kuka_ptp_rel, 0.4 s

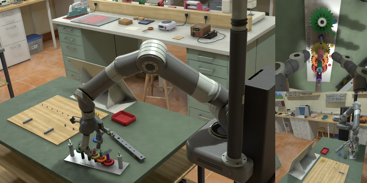R joints -56 43 -35 93 12 62 69, 568 300 81, 0 0 -100, 25 -97 0, 47, tips 0 -37 176, 30 123 158, 0 33 178, -30 122 160. Torso joints 781. Base. Camera -591 1182 1042, 63 -65 -43, -74 -66 -8

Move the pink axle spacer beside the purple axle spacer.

PTP_REL {A1 -0.01, A2 0.09, A3 0.06, A4 0.06, A5 0.11, A6 -0.16, A7 0.04}
GRIP(32.1)
SET_thumb({thumb_x 0.0, thumb_y 5.5, thumb_z 0.0})
SET_middle({middle_x 0.0, middle_y -6.0, middle_z 0.0})
